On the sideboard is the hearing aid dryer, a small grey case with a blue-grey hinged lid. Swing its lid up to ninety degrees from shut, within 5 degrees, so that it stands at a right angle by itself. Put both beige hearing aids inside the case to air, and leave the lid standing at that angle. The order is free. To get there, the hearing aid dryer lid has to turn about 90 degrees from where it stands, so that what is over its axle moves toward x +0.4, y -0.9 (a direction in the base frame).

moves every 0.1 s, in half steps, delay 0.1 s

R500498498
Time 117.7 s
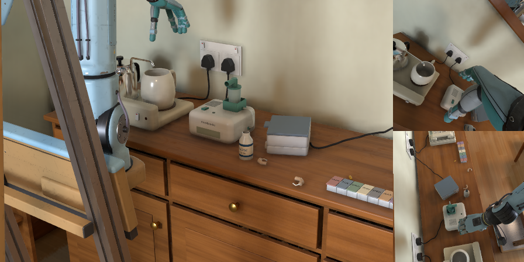C523 R469614711500600499560500580096t515488623i521606624m504606625r487607622l472604602e438530599

Rm500498500
Ri498500500m500481499r500489501l500498501
Ri496500500m500456485r500458494l502476507
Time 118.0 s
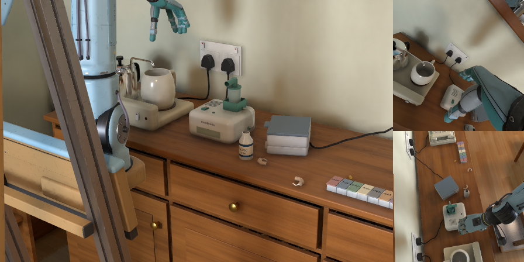C523 R469614711500600499560501580096t515488623i521606624m504604625r487606622l472604602e438530599

Ri495500500m502446462r502437467l506446496
R498498498m502460457r503451448l507440468
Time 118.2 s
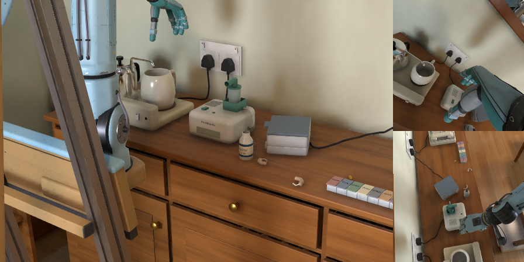C523 R469614711500600499560501580085t515488623i518605624m504571617r487576620l473588608e438530599

Ri498500500m502483470l505463455
Rl501490466
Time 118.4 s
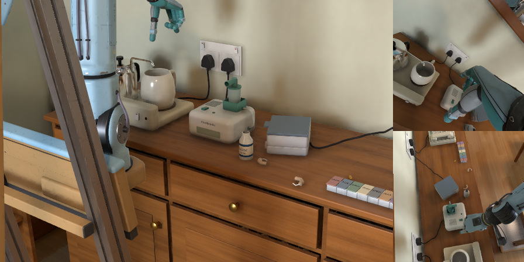C523 R469614711500600499560501580072t515488623i516604624m506545585r490540580l478541585e438530599

Rm500499494l500500486
Ri499500500m500500495r500500495l500501494
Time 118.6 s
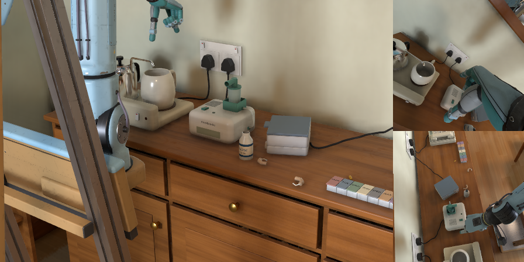C523 R469614711500600499560501580071t515488623i515605624m506543578r490540571l478538564e438530599

R502500498504502497500t500503501i500496501
R503500495507504495500t500507502i500493502
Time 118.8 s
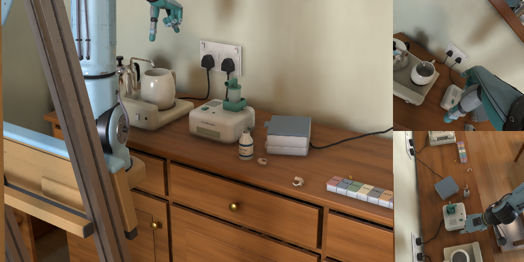C523 R469614711500600499560500580071t515488623i515605624m506543575r490540568l478539561e438530599

R515504483514508489500t500510501i500491501
R532510467521514484500t500511500i500490500
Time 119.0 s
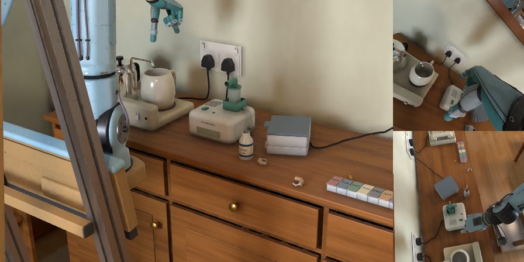C523 R470614711502600502561497579064t515492624i515600625m506543574r490540566l479539560e438530598

R555516447524518479500t500510500i500490500
R573522433526518477500t500510500i500490500
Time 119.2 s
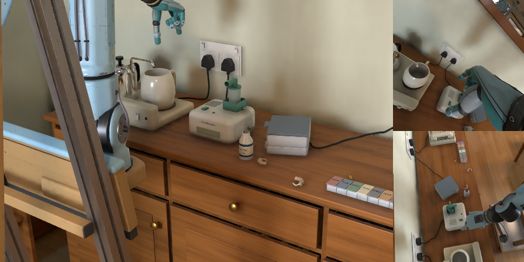C523 R473615708507599508564489576052t515500624i515592625m506543574r490540566l479539560e437530596

R583528423524518477500t500510500i500490500
R589534420522516477500t500511500i500489500
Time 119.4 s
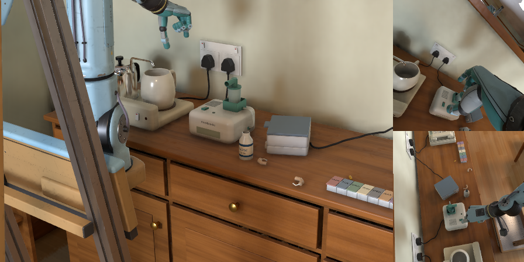C523 R480617702515598515567479571044t515506625i515586626m506543574r490540566l479539560e436529591

R590538420522516477500t500509500i500495500
R595540423520516478500t500503500i500496500
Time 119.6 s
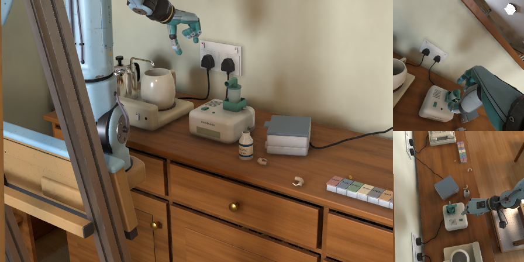C523 R488620695522595520569470566034t515513625i515579625m506543574r490540566l479539560e436529588

R600542426520516476500t500502500i500498500
R606544429520516476500t500500499i500497500
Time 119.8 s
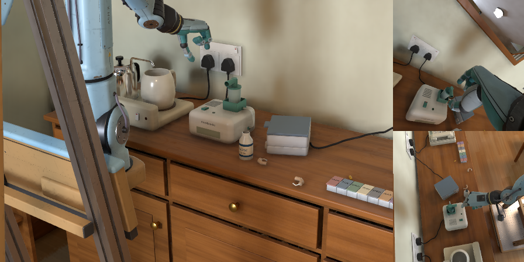C523 R497624689529592524570462561031t515515625i515578625m506543574r490540566l479539560e436529587

R610552434521516474500t500509499i501489499m500500498r500501498l500500498
R608564447521518474500t500501500i500499500m500500501r500501500l501500500
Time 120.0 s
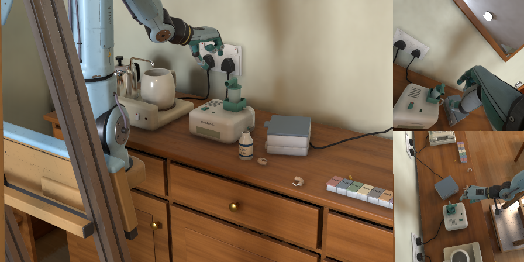C523 R506628683537589528569454555029t515516624i515576625m506543574r490540566l479539560e438529589

R599574463521516472500i500503500m500500501
R582576480517516474500i499505500r500500501l500500501e592542631
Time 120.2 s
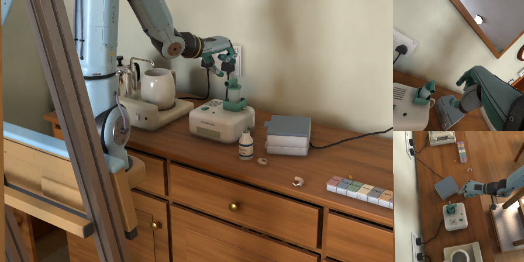C523 R516633678546583531568445548024t515519624i516573625m506543574r490541566l479539559e442530596

R568574491516514475500t500499500e614554619
R559574501514516479500e627566602
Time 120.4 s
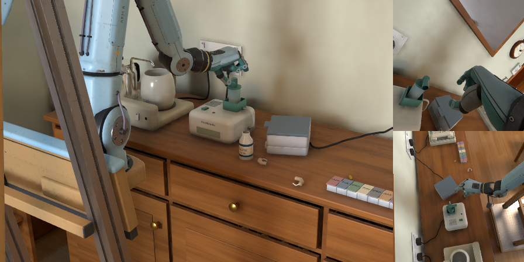C523 R524640677553578533565437542028t515517624i515576625m506543574r490541566l479539560e449533607

R559582511509518484500e623576599
R553580520506520491500e599576591
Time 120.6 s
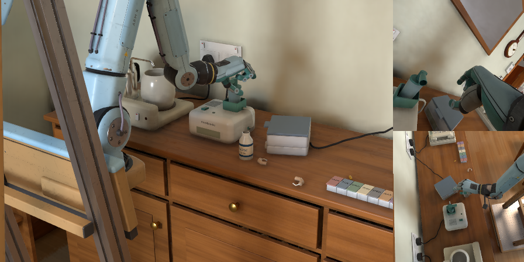C523 R529646677560573533563432537028t515517624i515576625m506543574r490541566l479539560e460538616

R539564521501518496500
R521540514502514498500
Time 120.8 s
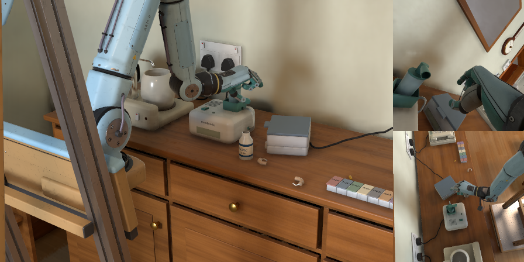C523 R534653679563571531564430532028t515517624i515576625m506543574r490541566l479539560e469545624

R507518507500508500500
R500506502500504500500
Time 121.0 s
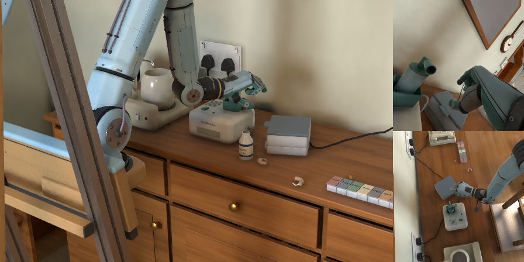C523 R536657680565571528565429529028t515517624i515576625m506543574r490541566l479539560e473549629

hold
hold
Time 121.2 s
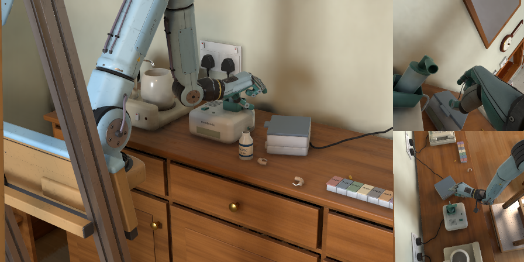C523 R536657680565571527565430529028t515517624i515576625m506543574r490541566l479539560e474550630

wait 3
R498496498
hold
hold
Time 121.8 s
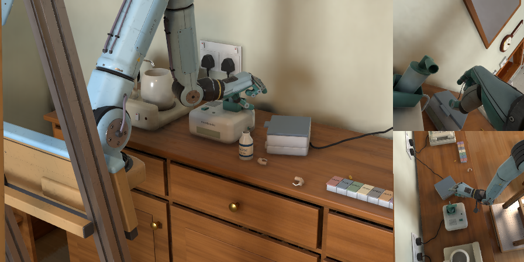C523 R536657680565571527565430529028t515517624i515576625m506543574r490541566l479539560e474550630

hold
R504518499
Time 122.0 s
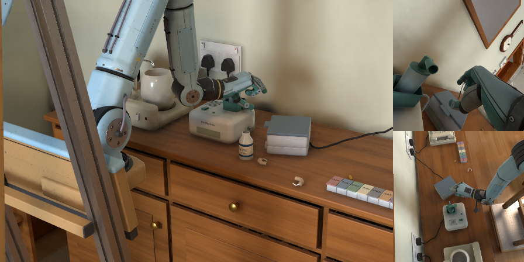C523 R536657680565571527565430529028t515517624i515576625m506543574r490541566l479539560e474550630

R511538502e539534523
R519562503e563554533
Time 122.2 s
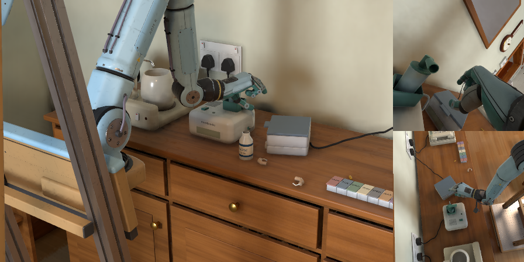C523 R536659680565571527565430529028t515517624i515576625m506543574r490541566l479539560e474550631

R521572504e575564530
R527576505e577570528
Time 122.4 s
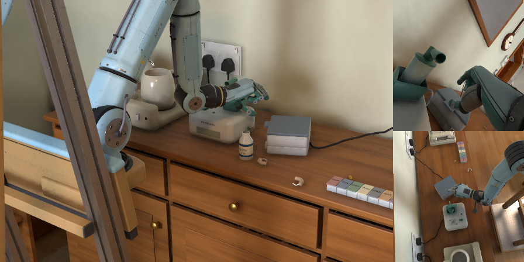C523 R538664680565571527565430529028t515517624i515576625m506543574r490541566l479539560e479554633

R531570504e573568521
R538546499e565548498
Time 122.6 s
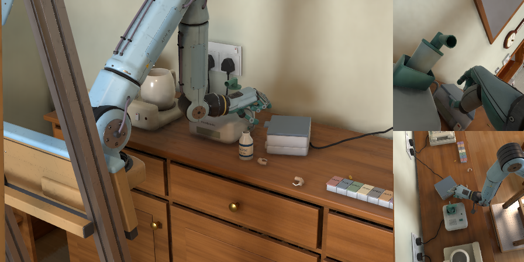C523 R540671681565571527565430529028t515517624i515576625m506543574r490541566l479539560e486560636

R536518495e554526475
R528484495e536496454
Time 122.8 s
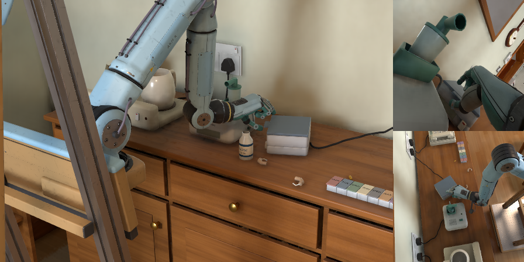C523 R544675681565571527565430529028t515517624i515576625m506543574r490541566l479539560e491565637

R516456497e518472444
R516430497500500502500e490448437
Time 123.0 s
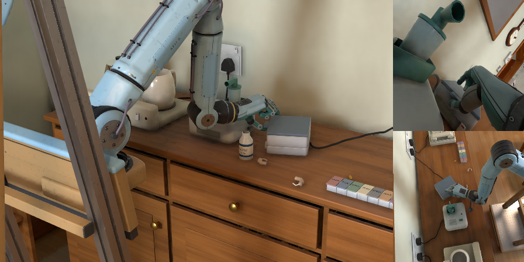C523 R546674680565571527565430529028t515517624i515576625m506543574r490541566l479539560e495566634

R522416496499500504500
R531410492497500507500
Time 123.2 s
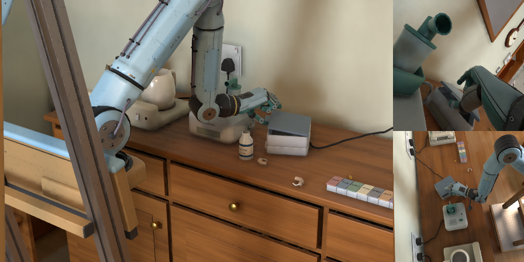C523 R548668680565571527565430529028t515517624i515576625m506543574r490541566l479539560e495562628

R539410491497500507500
R550414486497500507500
